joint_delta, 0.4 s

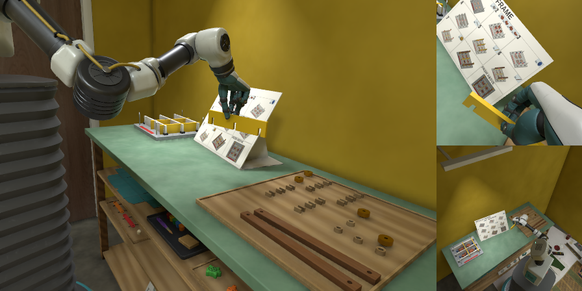R joints 15 46 103 42 -76 9, 499 -439 983, 0 0 -100, 100 0 0, 2, tips 14 38 124, 22 55 125, 5 55 126, -10 43 56, -22 42 51. Torso joints 395. Base. Camera -201 -949 1126, 76 59 -27, 63 -78 5

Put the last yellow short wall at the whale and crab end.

R558345529397401436498t502524490i498488495m500487494r500499501l500500500 B500500500
